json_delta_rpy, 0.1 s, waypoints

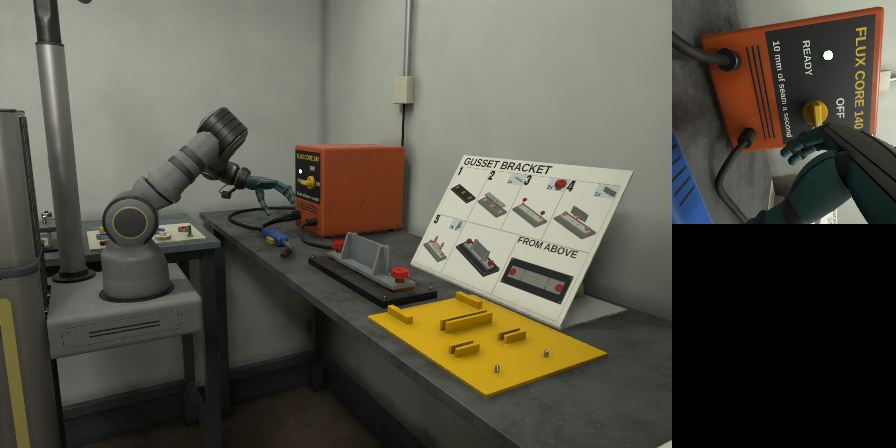R 468 206 100, 34 -57 -75, 93 9 35, 68, tips 12 -1 105, 18 80 106, 4 80 105. Base. Camera -32 -1067 336, 46 86 -21, 88 -47 1

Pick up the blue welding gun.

{"arm": {"position": {"x": -14.2, "y": -7.0, "z": -22.9}, "rotation": {"roll": -15.5, "pitch": 18.8, "yaw": -8.9}, "thumb": {"thumb_x": -0.1, "thumb_y": 1.0, "thumb_z": 0.0}, "index": {"index_x": 0.0, "index_y": -0.3, "index_z": 0.0}, "middle": {"middle_x": 0.0, "middle_y": -0.1, "middle_z": 0.0}}, "base": {"forward": -0.2, "left": 0.9, "turn_left": 0.0}}
